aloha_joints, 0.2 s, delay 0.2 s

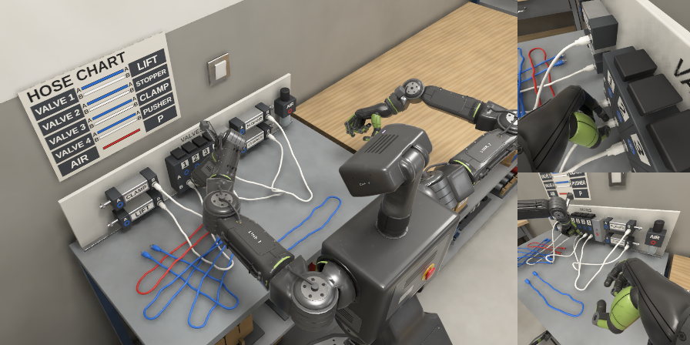R joints 49 102 -47 109 143 -56 -5, 362 -340 184, -18 65 -74, 96 26 0, 14, tips 17 26 106, 17 67 108, 6 44 74, -10 40 66, -21 39 60. L joints 91 2 -98 51 62 -89 155, 671 60 74, 50 -22 -84, 1 -97 26, 0, tips 10 -36 123, 16 -56 125, 6 -44 66, -9 -40 59, -21 -40 53. Torso joints 377. Base. Camera -284 616 1147, 55 -46 -70, -67 -74 -4
[1.596, 0.027, -1.707, 0.886, 1.082, -1.548, 2.703, 0.00, 0.010, -0.036, 0.123, 0.016, -0.056, 0.125, 0.006, -0.044, 0.066, -0.009, -0.040, 0.059, -0.021, -0.040, 0.053, 0.850, 1.785, -0.828, 1.901, 2.502, -0.984, -0.095, 0.15, 0.017, 0.026, 0.106, 0.017, 0.067, 0.108, 0.006, 0.044, 0.074, -0.010, 0.040, 0.066, -0.021, 0.039, 0.060, 0.377, 0.000, 0.000, 0.000]

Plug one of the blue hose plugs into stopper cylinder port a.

[1.627, 0.053, -1.749, 0.961, 1.119, -1.546, 2.752, 0.09, 0.012, -0.028, 0.124, 0.015, -0.065, 0.125, 0.006, -0.044, 0.069, -0.009, -0.040, 0.061, -0.021, -0.040, 0.055, 0.852, 1.785, -0.821, 1.901, 2.500, -0.990, -0.087, 0.15, 0.017, 0.026, 0.106, 0.017, 0.067, 0.108, 0.006, 0.044, 0.075, -0.010, 0.040, 0.066, -0.021, 0.039, 0.060, 0.374, 0.001, 0.000, -0.001]
